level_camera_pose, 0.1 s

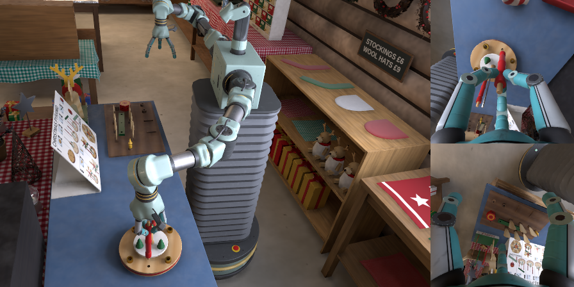R -217 727 1772, 0 100 0, 17 0 -99, 142, tips 0 -82 147, 71 41 147, -71 41 147. L -116 836 684, 0 100 4, -46 4 -89, 11, tips 0 10 145, 13 -8 146, -13 -8 146. Base. Camera 1066, 6 59 81, 99 -10 0
R446682693500600500517500401142t500500500i500500500m500500500 L471709421500600504454504411011t500500500i500500500m500500500 B500500500

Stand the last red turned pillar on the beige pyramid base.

L472718421500600504455504411028t499476484i465520468m537517468
